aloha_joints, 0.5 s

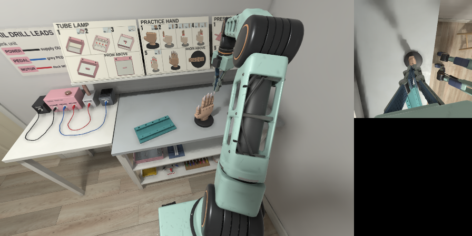R joints 24 36 7 67 -4 78 -127, 579 -202 249, -1 0 -100, -94 -33 0, 2. Torso joints 305. Camera -1 121 662, 68 -12 -72, -18 -98 0
[0.424, 0.627, 0.122, 1.167, -0.072, 1.358, -2.217, 0.02, 0.305]

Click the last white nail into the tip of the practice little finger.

[0.427, 0.637, 0.122, 1.239, -0.075, 1.273, -2.213, 0.00, 0.305]
